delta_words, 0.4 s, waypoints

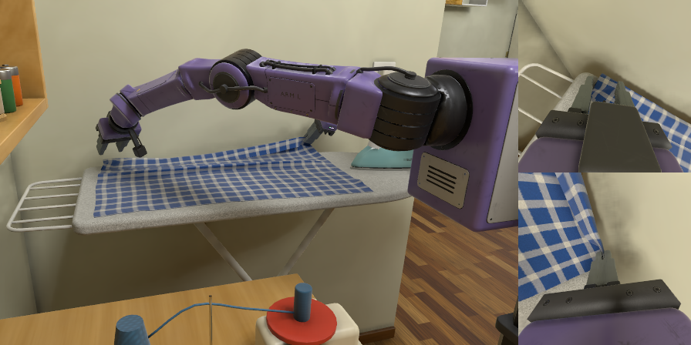R 170 331 1316, -42 78 46, -17 -56 81, 3. L -393 315 1098, -48 66 58, 77 0 64, 42. Camera 1256, 1 32 95, 100 -3 0

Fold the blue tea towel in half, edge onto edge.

R left 1 tipnear 1 close 3 L left 2 down 38 away 4 tipaway 0 close 1
